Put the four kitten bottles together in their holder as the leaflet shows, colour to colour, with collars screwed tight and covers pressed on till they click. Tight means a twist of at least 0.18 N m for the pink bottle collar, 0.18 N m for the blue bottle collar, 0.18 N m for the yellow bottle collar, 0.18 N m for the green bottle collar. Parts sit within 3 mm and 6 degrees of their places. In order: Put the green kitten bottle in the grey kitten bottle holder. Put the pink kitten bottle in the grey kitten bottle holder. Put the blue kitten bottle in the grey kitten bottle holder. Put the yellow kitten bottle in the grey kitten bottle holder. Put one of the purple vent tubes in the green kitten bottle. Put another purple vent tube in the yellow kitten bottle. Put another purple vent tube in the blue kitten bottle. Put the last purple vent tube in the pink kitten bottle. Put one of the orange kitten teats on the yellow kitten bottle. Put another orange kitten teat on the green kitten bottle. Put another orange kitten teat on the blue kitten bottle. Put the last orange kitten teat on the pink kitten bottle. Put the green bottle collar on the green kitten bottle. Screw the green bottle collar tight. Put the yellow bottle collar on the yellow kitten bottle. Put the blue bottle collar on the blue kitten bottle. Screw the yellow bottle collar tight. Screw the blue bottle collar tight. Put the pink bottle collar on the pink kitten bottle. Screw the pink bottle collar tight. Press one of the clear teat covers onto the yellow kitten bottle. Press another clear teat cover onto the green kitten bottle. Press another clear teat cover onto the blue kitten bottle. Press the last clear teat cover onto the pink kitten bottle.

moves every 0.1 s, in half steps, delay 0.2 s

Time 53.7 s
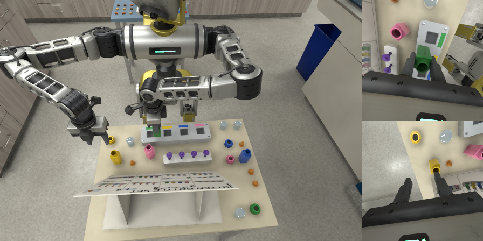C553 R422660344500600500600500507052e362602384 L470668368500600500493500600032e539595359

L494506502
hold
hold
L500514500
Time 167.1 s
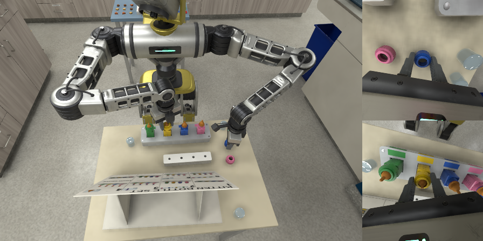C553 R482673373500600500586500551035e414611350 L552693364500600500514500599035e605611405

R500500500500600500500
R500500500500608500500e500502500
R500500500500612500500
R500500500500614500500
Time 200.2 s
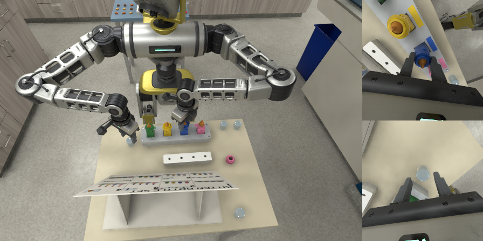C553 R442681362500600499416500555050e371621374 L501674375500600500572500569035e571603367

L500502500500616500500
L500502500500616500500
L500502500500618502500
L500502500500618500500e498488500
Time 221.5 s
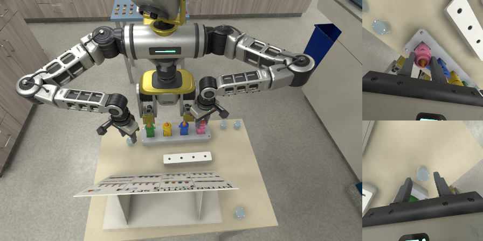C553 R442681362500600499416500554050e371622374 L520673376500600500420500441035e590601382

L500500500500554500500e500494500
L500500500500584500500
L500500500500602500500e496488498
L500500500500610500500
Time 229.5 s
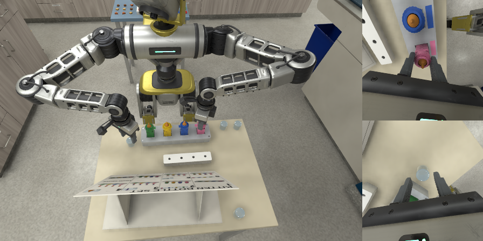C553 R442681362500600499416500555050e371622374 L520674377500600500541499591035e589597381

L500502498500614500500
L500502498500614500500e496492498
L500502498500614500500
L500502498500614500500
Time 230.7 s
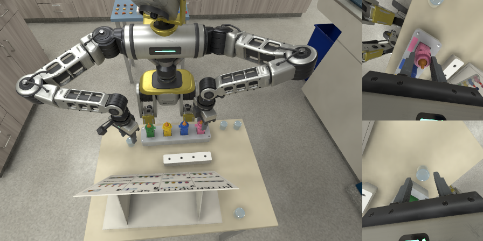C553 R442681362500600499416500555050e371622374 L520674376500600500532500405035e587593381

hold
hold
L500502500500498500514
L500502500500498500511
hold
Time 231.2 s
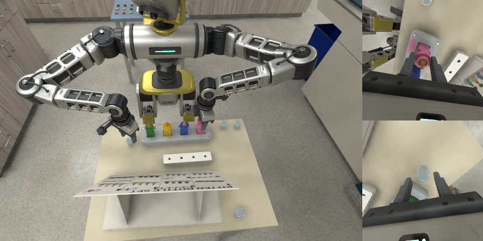C553 R442681362500600499416500554050e371622374 L520674376500600500522500402035e587593381

hold
L498500500500480500500
L500500500500446500500
L500500500500416500500
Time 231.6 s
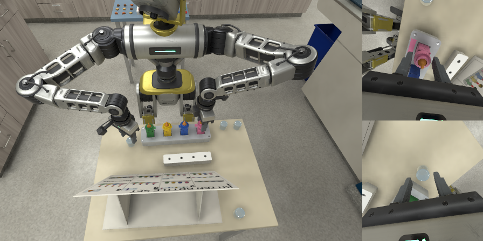C553 R442681362500600499416500554050e371622374 L520674376500600500522500403046e587593381

L500500500500398500500e502502500
L500500500500390500500
L500500500500388500500
L500500500500386500500e500506500
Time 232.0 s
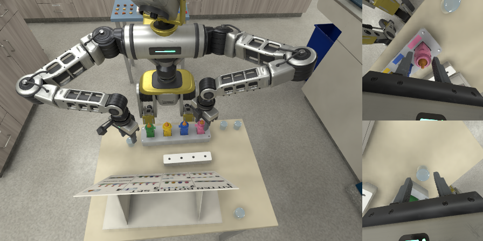C553 R442681362500600499416500554050e371622374 L520674376500600500570500428046e588594381

L500500500500386502500
L500500500500386502500
L500500502500386500500e502504500
L500500500500388500500
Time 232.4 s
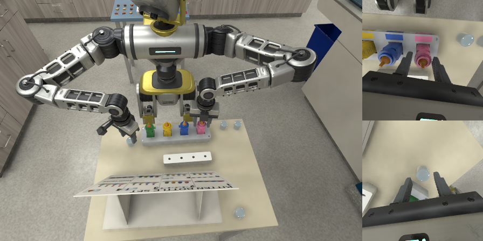C553 R442681362500600499416500554050e371622374 L520674376500600500600500503046e588595381

L500500500500388500500
L500500500500386500500e502506500
L500500500500386500500
L500500498500386500500
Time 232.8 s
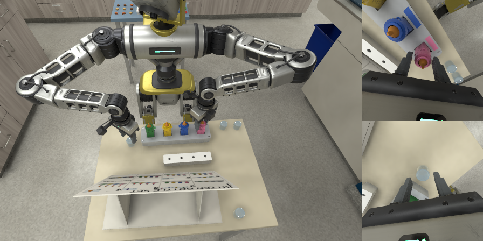C553 R442681362500600499416500555050e371622374 L520674376500600500565500576046e589597381

L500500500500386500500e504504502
L500500500500388500500
L500498500500388500500
L500500500500386500500e500506500
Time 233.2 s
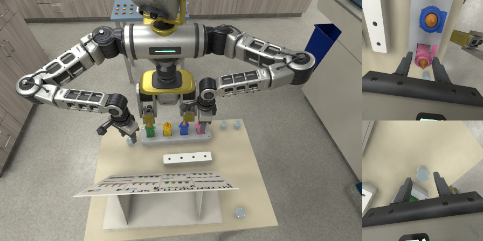C553 R442681362500600499416500555050e371622374 L520674376500600500487500599046e589598381

L500500500500386500500
L500500500500388500500
L500500500498386500500e504508502
L500500500500386500500
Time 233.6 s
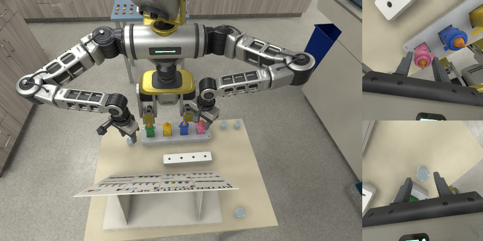C553 R442681362500600499416500554050e371622374 L520674376500600500418500557046e589600381

L500500500500388500500e500504500
L500500500500400500500
L500500500500420500500
L500500500500448500480
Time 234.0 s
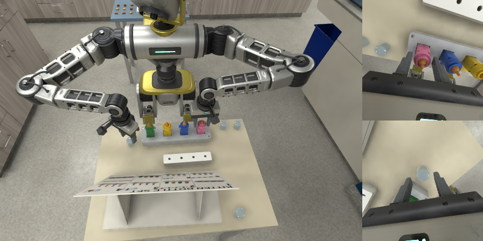C553 R442681362500600499416500554050e371622374 L520674376500600500402500478046e590602382

L500500500500476500500
hold
hold
L500500500500520500500
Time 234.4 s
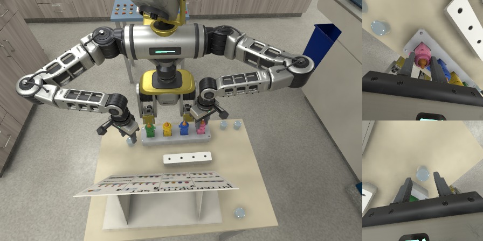C553 R442681362500600499416500554050e371622374 L520674376500600500419500441035e590603382

L500502500500554500500e496494498
L500502500500586500500
L500502500500604500500
L500502500500610500500e498488498
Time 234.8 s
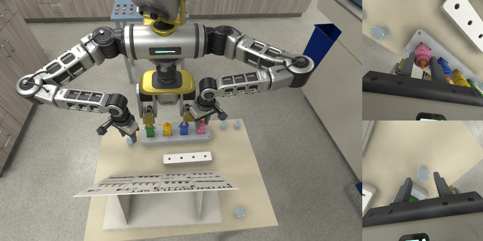C553 R442681362500600499416500554050e371622374 L520674376500600500410500456035e590602382

L500502500500612500500
L500502500500614498500
L502502500500614500500
L502502498500614500500e498492500
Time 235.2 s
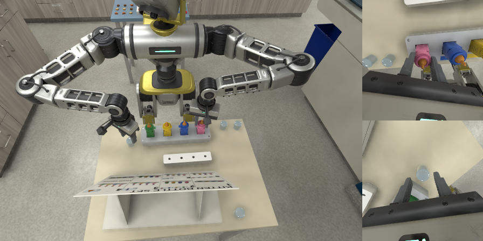C553 R442681362500600499416500555050e371622374 L520674376500600500405500532035e590600382

L502502498498614500500
L500502498498614498500
L500502498498614498500e494490494
L500502498498614500500
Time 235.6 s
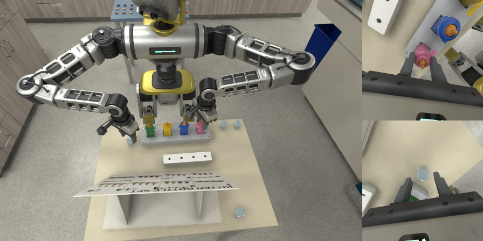C553 R442681363500600499416500554050e371622374 L520674377499600501460499592035e590599382

L500502498498616500500
L500502498498616500500e498492498
L500502498498614500500
L500502498498614500500
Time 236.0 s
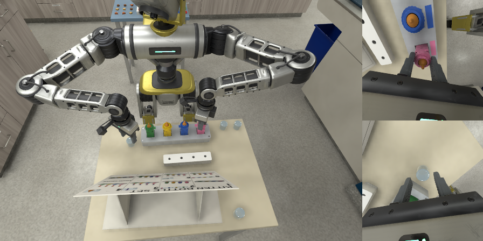C553 R442681362500600499416500554050e371622374 L520674377500600500542500591035e589598381

L500502498498614500500e500492500
L500502498500612502500
L498502498500610500500
L498502498500598500500e494492496
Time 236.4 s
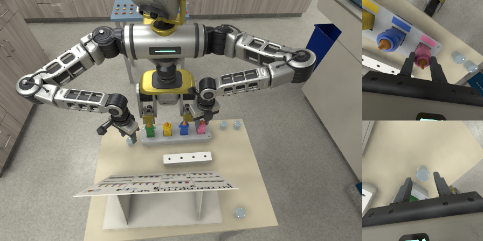C553 R442681362500600499416500555050e371622374 L520674377500600500596500530035e588596381

L498502498500576502500
L498502498500554502500
L498502498498540502500
L498502498498534500500
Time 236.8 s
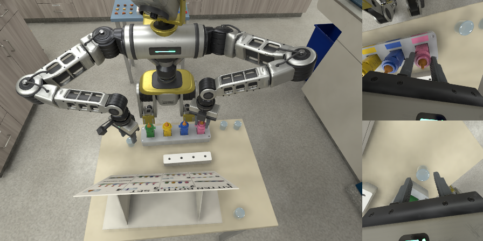C553 R442681362500600499416500554050e371622374 L520674377501600500592500461035e588594381

L500502498500532500500
L500502498500532500500
L500502498500530502500
L500502498500532500500
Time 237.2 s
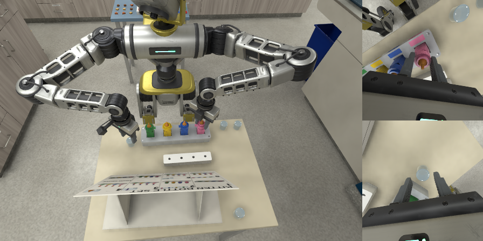C553 R442681362500600499416500554050e371622374 L520674376500600500578499438035e587594381

L498502500500532500500e494494496
L498502500500532500500
L498502500500532500500
L500502500500528500500
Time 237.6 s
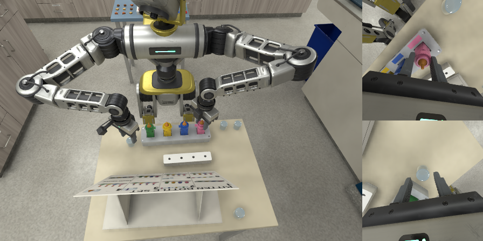C553 R442681362500600499416500554050e371622374 L520674376500600500562500422035e587594381

L500500500500488500500
hold
hold
hold
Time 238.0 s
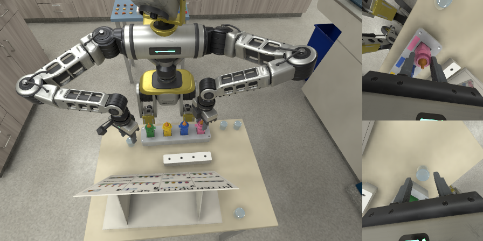C553 R442681362500600499416500555050e371622374 L520674376500600500554500416035e587594381

hold
L500500500500500500517
hold
hold
hold
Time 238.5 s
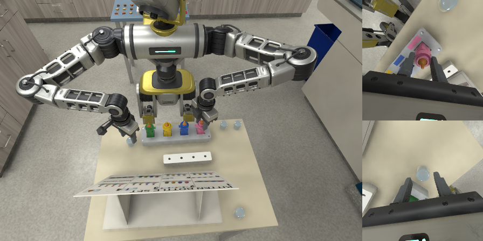C553 R442681362500600499416500554050e371622374 L520674376500600500557500418051e588594381

L500492500
L500478500
L503462486502490498500
L506450464504472496500
L513458437508450492500e490476498
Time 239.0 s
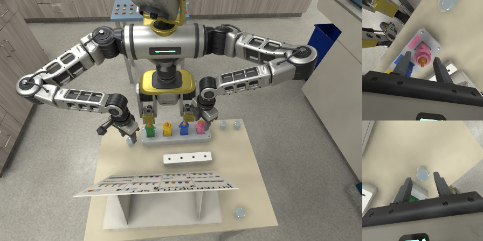C553 R442681362500600499416500554050e371622374 L520672376500600500557500418052e588593381

L522484419511432489500e485488489
L536506410515422489500e487500487
L546516412518420491500
L554514415520422495503
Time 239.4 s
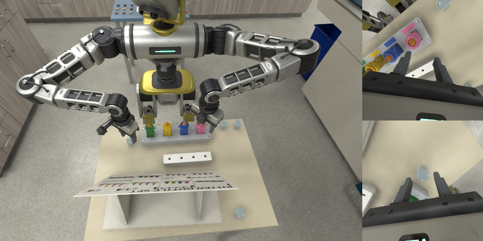C553 R442681362500600499416500555050e371622374 L523664365504600506581500442052e586589381

L562512421520422497500
L568508425518420499500
L572506426514420501496
L571506428510418502495e506512504
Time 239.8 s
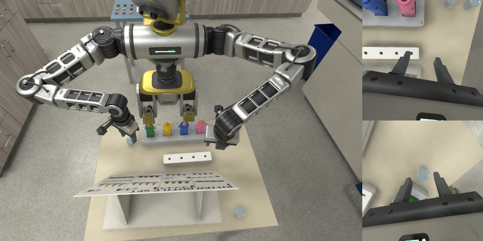C553 R442681362500600499416500554050e371622374 L534667346500597523600501497055e586592379

L569508429506418502500
L560510423500418500500
L554516421496418496500
L542524418494420492500
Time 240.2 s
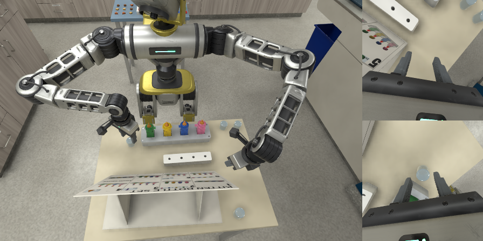C553 R442681362500600499416500554050e371622374 L549669331483595527584500554050e587596379

L530530416494420490500
L516532413493420486500
L502534414495420482500e448514459
L486534417497422482500e432514451
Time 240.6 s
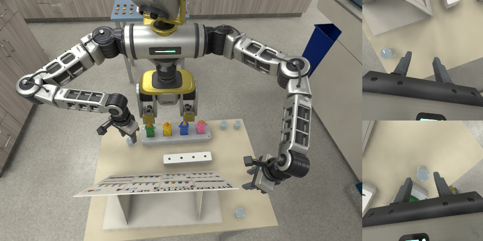C553 R442681362500600499416500555050e371622374 L558673314475596511538499592050e584601376

L470528423499424484500
L463520438499436488500
L464508458500452492500
L475502477500470496500
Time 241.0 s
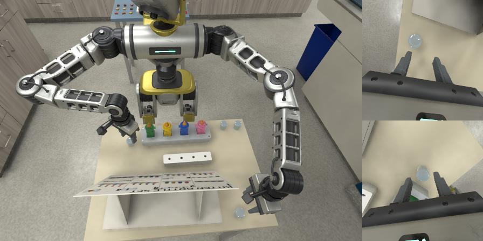C553 R442681362500600499416500555050e371622374 L556680297484599498481499598050e570605367

L488500491
hold
hold
hold
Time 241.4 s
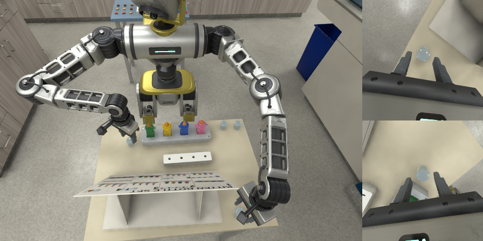C553 R442681362500600499416500554050e371622374 L551681291489599495457499591050e562607363

L500522502
L498544502
L498550502500500498500
L500536500
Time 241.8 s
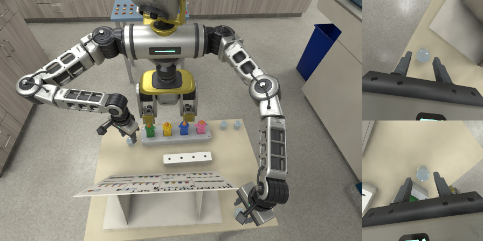C553 R442681362500600499416500554050e371622374 L551684291489599495458500591050e562608363

L500518500
hold
L500500500
L500500500500500500475
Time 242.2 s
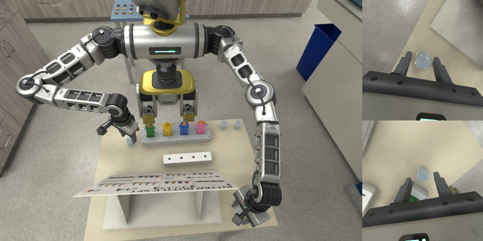C553 R442681362500600499416500555050e371622374 L551691291490599495458500591050e560613362

hold
L500500500
hold
hold
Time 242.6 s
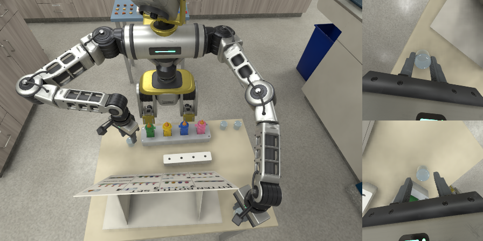C553 R442681362500600499416500555050e371622374 L551691291490599495458500591033e560613362

hold
L502482510498498504500
L505466522495498510500
L508458542493496516500
L505460560491494520500
L496458574491494520500
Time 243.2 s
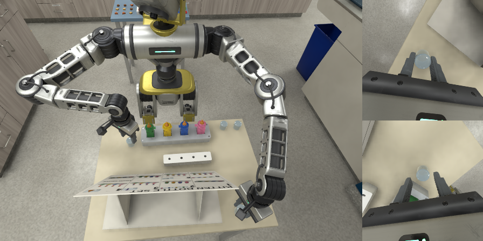C553 R442681362500600499416500554050e371622374 L552686294485599492457501590033e567608365

L480456589491494520500
L463458598493496516500e578472582
L445462599497498512500e560486571
L432466591498500506500e539490552
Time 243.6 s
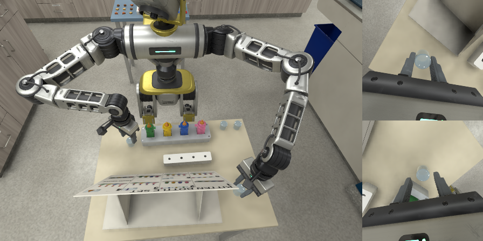C553 R442681362500600499416500554050e371622374 L549677311472595484453501588033e587598379

L424470584502500500500e515480527
L418472580504502496500
L416474576506502494500
L416476574506502492500
